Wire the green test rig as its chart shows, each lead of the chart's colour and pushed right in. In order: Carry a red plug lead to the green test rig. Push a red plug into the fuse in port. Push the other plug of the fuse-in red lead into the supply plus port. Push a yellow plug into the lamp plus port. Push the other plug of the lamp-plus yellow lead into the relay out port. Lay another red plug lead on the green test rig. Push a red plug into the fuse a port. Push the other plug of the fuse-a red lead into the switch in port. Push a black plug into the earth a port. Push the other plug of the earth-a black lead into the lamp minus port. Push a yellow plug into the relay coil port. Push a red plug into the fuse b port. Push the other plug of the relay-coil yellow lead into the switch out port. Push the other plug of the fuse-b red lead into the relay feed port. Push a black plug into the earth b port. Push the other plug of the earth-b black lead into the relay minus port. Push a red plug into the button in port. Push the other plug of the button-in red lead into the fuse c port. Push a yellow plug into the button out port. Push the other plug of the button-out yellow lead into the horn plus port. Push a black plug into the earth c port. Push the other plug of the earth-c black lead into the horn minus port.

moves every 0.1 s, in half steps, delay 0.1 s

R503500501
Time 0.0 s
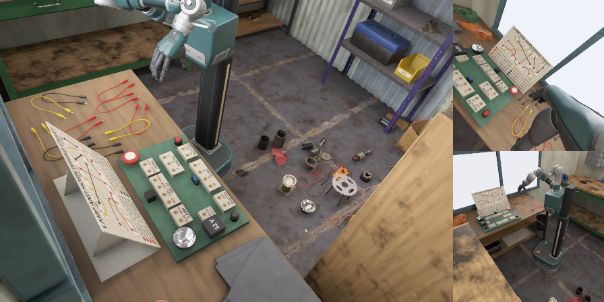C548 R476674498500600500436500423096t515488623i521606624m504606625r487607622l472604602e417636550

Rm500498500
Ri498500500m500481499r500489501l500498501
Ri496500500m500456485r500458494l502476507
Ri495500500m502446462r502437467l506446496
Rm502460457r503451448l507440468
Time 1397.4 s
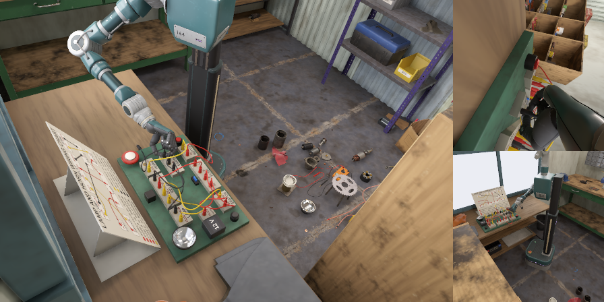C548 R475737453513545412599500515000t520535606i519555607m507545562r490542556l478541551e389689545

hold
Rt500508496i501492495
Rt499500500i500499500
R503498501t500499500i501501500
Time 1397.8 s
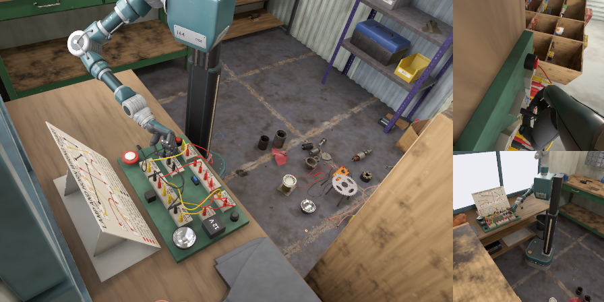C548 R475736453513545412599500515000t521535606i519555607m507545562r490542556l478541551e389689545

R501500502t500499500i501502500
Rt500498499i500502499
Rt500497500i499502499
Rt499494501i499506500m500499504r500500503l500500502
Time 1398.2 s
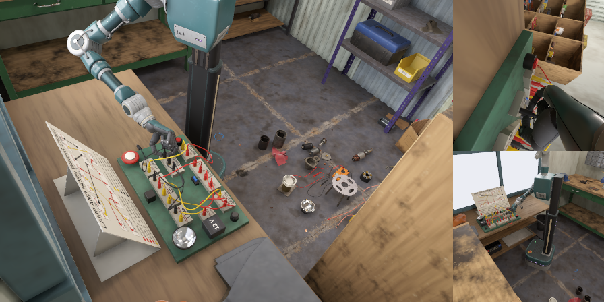C548 R475736453514545412599500515004t521532606i519558607m507545562r490542556l478541551e389689544

Rt498497500i499506500m500498507r500499504l500499503
Rt497500500m500499508r500497504l501498506
R503500501i499501500m499500506r500499505
Rm499500505r500499505l500500503
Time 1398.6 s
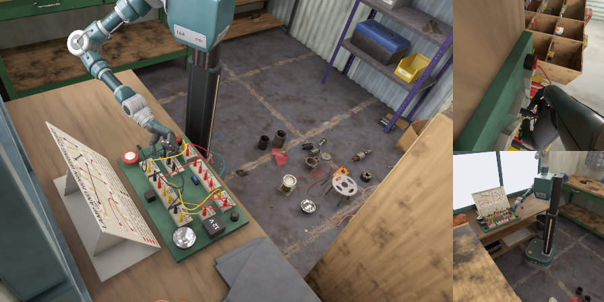C548 R475736453513545412599500515009t518529607i518564607m507544570r490540561l479540556e389689544

Rm500500503r500500504l500500502
Rm500500503l500500502
Rr500500502
Rm500501503r500500501
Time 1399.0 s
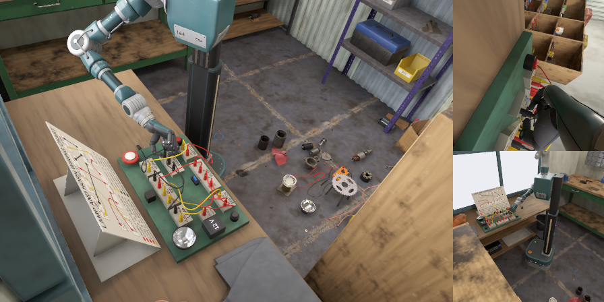C548 R475736453513545412599500515008t518530607i518564608m506543573r490540565l479540559e389689544

hold
hold
R502494506e495514510
R501488515
R500484519m500499500
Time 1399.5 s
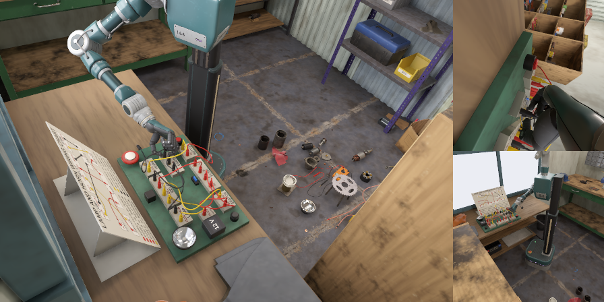C548 R475736454513545412599500515009t518530607i518564608m506544576r490540566l479540559e388691546

R501480516m500499499
R503480514
R501480510m500500499
R502488506
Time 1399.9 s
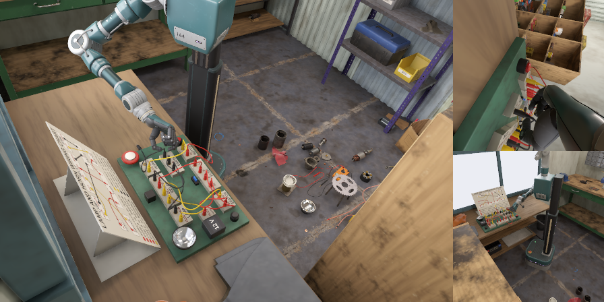C548 R475732457513545412599500515008t518530607i518564608m506543575r490540566l479540559e387691549

hold
R503498501
hold
R503498503
R504490505504500501500e494488494
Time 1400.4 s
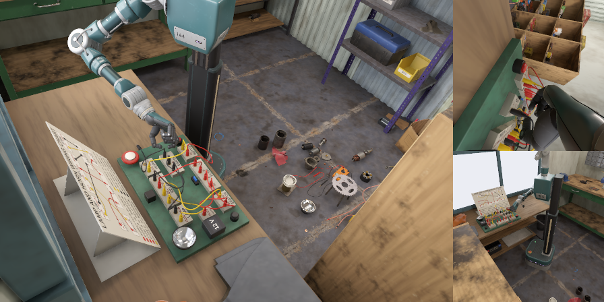C548 R475731457513545412599500515008t518530607i518564608m506543575r490540566l479540559e387691550

R503480509511498502500
R503466516518496504500
R503458522525494504500
R498458524529492505500
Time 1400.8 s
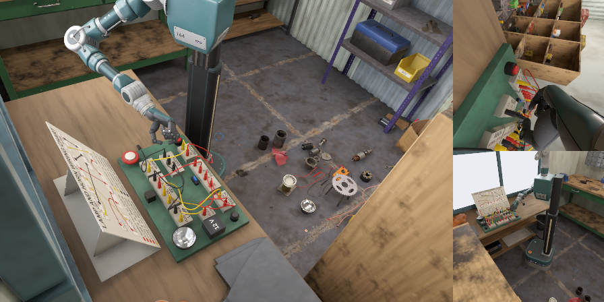C548 R475726460514553416599500517008t518530607i518564608m506543575r490540566l479540559e385687548

R491468522532490506500
R482482517532490508500
R475496513533490510500e481440464
R465506510534490512500
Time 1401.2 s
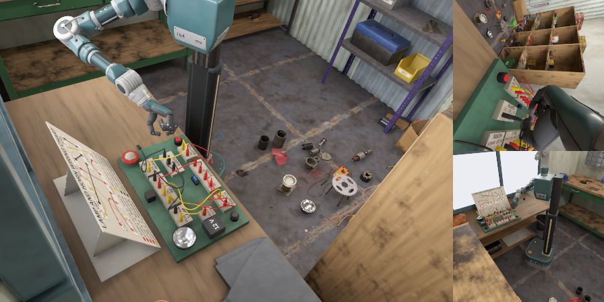C548 R472721464516571431597500523008t518530607i518564608m506543575r490540566l479540559e380676542

R456510509534490512500
R452514508533488510500
R449518507531488511500
R451520504531490511500
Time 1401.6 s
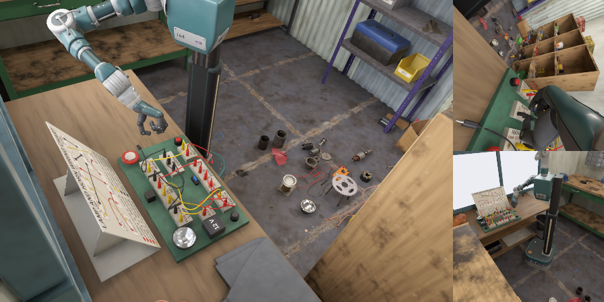C548 R462725467515586451595501531008t518530607i518564608m506543575r490540566l479540559e377668538

R454522503532490512500
R461526503534490512500
R467528503532488512500
R477536506530488513500
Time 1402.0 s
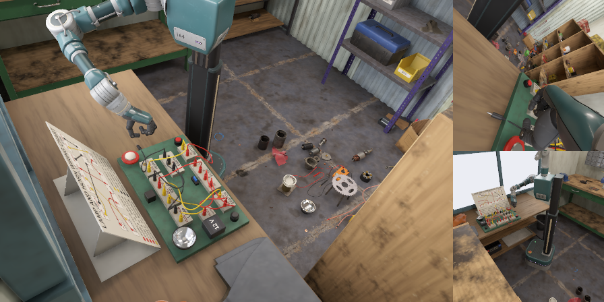C548 R453730468511595472592501539008t518530607i518564608m506543575r490540566l479540559e379666533

R486540507528486514500
R494548508528486514500
R500552506523486513500
R501546504518490511500
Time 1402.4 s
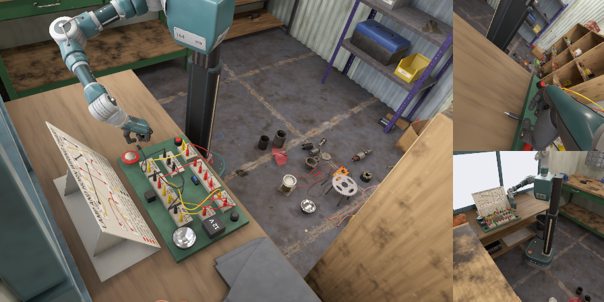C548 R449739470504600493588500548008t518530607i518564608m506543575r490540566l479540559e384667524

R501532504511492507500
R503516501506496504500
hold
R503500501
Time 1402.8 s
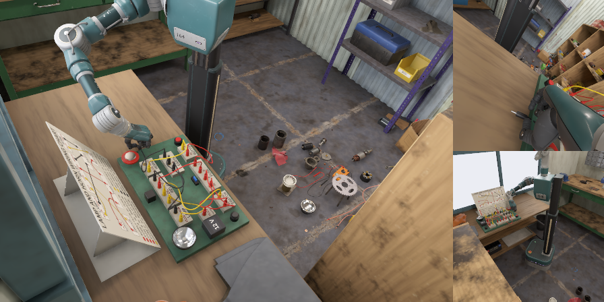C548 R449745471500600500586500552008t518530607i518564608m506543575r490540566l479540559e389670519

hold
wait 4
R502500499
hold
hold
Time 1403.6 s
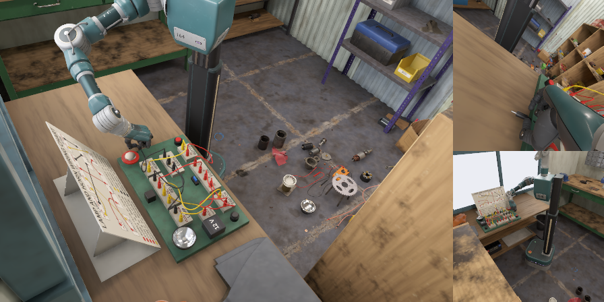C548 R449745471500600500586500552008t518530607i518564608m506543575r490540566l479540559e389670519

R503500501
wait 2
R503504501500502500500
R505510502497504499500
R505512502497506499500
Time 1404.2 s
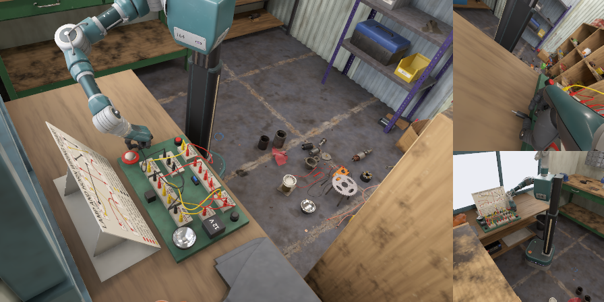C548 R449746471500600500586500551008t518530607i518564608m506543575r490540566l479540559e389670519

R507510502497506499500
R504508501
R503510501500504500500
R503510501500502500500
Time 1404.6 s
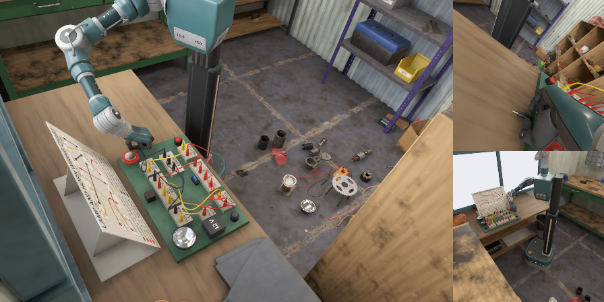C548 R450748471501600498588500548008t518530607i518564608m506543575r490540566l479540559e389671520

R503510501
R503510501
R503510501
hold
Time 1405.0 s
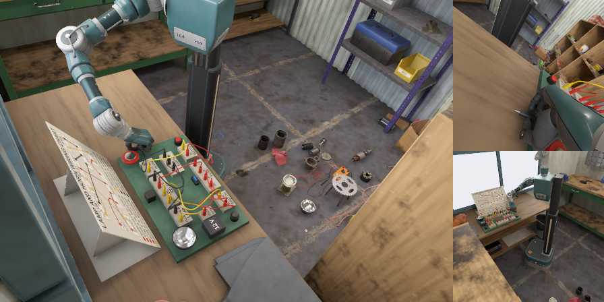C548 R450750471501600499588500547008t518530607i518564608m506543574r490540566l479540559e389673520

R503500501
hold
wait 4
Rt500503499i500498500
Rt500505499i501495500
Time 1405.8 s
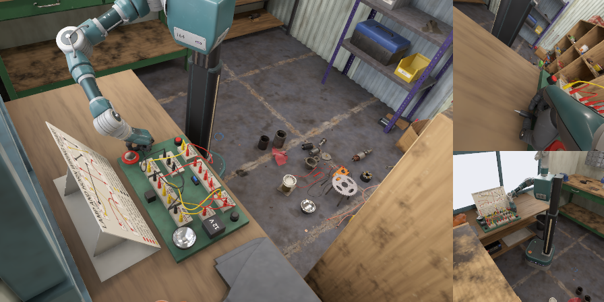C548 R450750471501600499588500547008t518530607i518564608m506543574r490540566l479540559e389673520

Rt500504500
Rt500503500i501495500
Ri500495500
Rt500499499i500499499
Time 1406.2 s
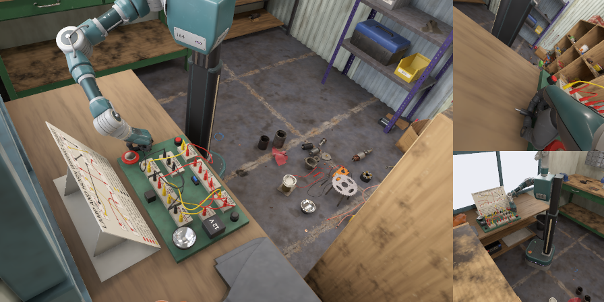C548 R450750471501600499588500547002t518534606i519559608m506543574r490540566l479540559e389673520

Rt501502497i501496497m500500498r500500498l500500499
Rt501507496i501494496m500500497r500500497l500500497
Ri501493496m500500497r500500497l501500497
Rt500508497i501492497m500500497r500500497
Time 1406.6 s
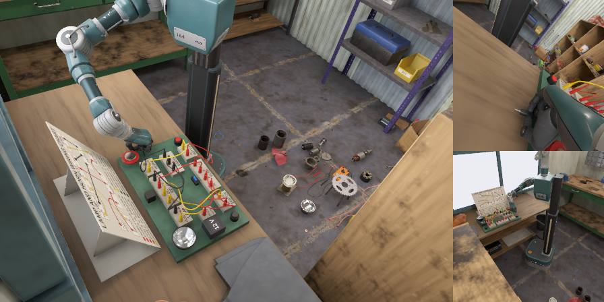C548 R450750471501600498588500547001t518535605i519557607m506543573r490540564l478540558e389673520

Rm500500497r500500497l501501498
Rt501508497m500500497r500500497l500500498
Rt501509496i501492496m500500497r500500497l500500498
Ri502491496m500500497r500501497l500500498
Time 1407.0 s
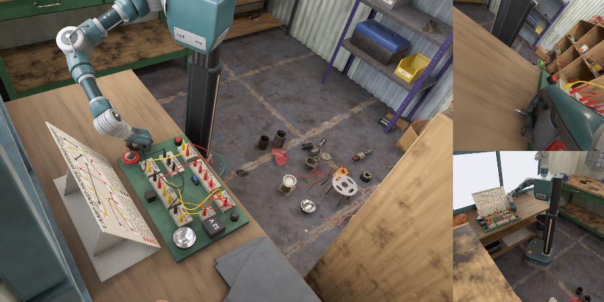C548 R450750471501600498588500547000t518535606i519556607m507544569r490540560l479540555e389673520

hold
Rm500500497r500501498l500501498
hold
hold
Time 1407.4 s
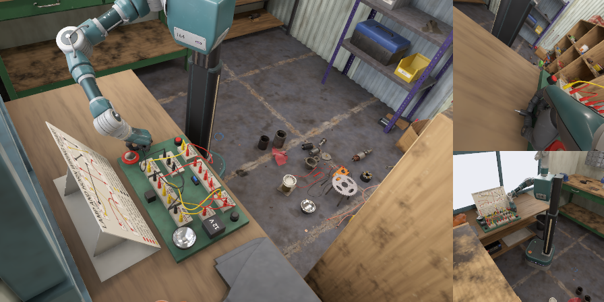C548 R450750471501600498588500547000t518535606i520556608m507544565r490541557l479541552e389673520

R503496501m500501498r499501499l500501499
R503492501
R502490499
R502488499i501491495r500502499
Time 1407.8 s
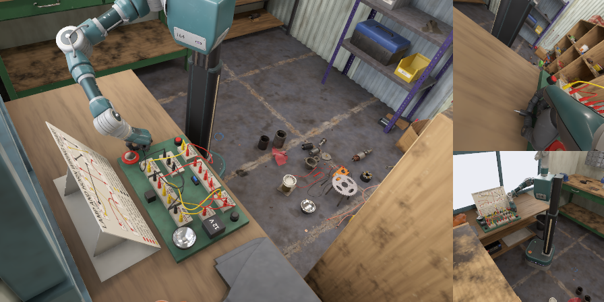C548 R450749471501600498588500547000t517535606i520556608m507545563r490542556l478542551e389672520

R503484501
R503480501
R504474499
R505468496497500499500
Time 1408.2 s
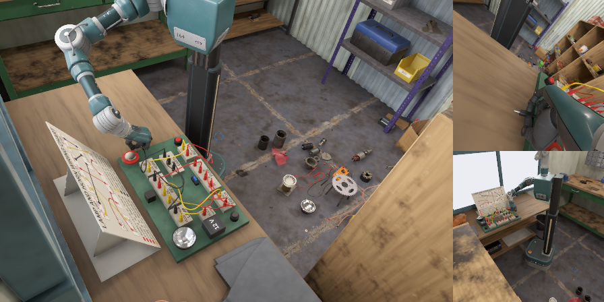C548 R450747471501600498588500547000t517535606i521556608m507545563r490543556l478542551e388671520

R505464496492498496500
R504460499489498493500
R506456498487498492500
R506452498485498493500
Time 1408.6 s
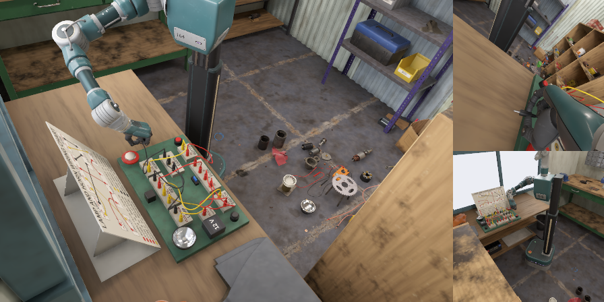C548 R450738470504600493588500548000t517535606i521556608m507545563r490543556l478542551e385667523

R508446497484496491500t503509496
R507442496482496491500
R509442495482496489500
R511444496482498489500
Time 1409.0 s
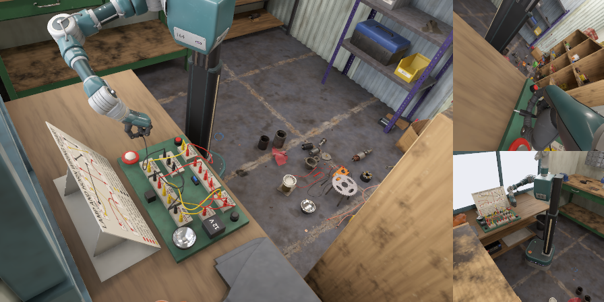C548 R452727469511598481586500550000t518535606i521556608m507545563r490543556l478542551e381664527

R513446494482498489500
R514448491482498489500
R515450489483498489500
R518454490483498489500
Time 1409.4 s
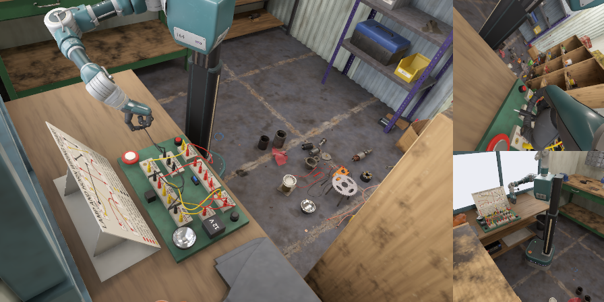C548 R454716466519593469586500552000t519535606i521556608m507545563r490543556l478542551e379662531

R518458490486498490500
R516464490487498492500
R514468491487498494500
R513470494489498493500
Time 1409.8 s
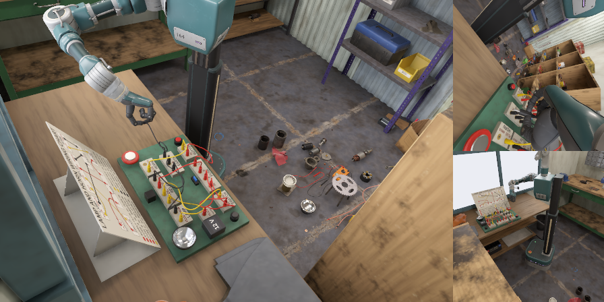C548 R457709464524589461585500553000t519535606i521556608m507545563r490543556l478542551e378661531

R511476494492500494500
R511482496492500496500
R509486497494498496500
R508488497495498498500
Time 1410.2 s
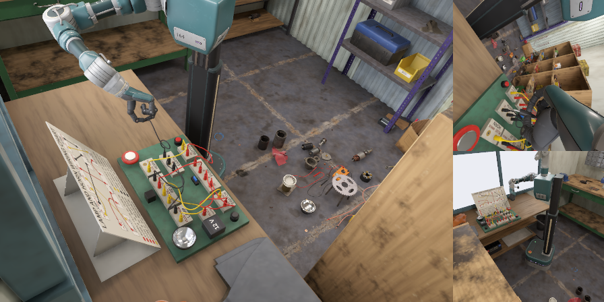C548 R459704462528585455585500553000t519535606i521556608m507545563r490543556l478542551e378660532

R506492498497500497500
R506494498497500499500
hold
hold
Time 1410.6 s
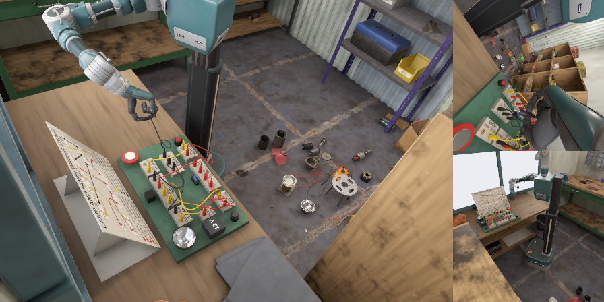C548 R460702462530583453584500554000t519535606i521556608m507545563r490543556l478542551e377661532

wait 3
R504498499
R505500496497500499500
R506500494
R506500494497500499500
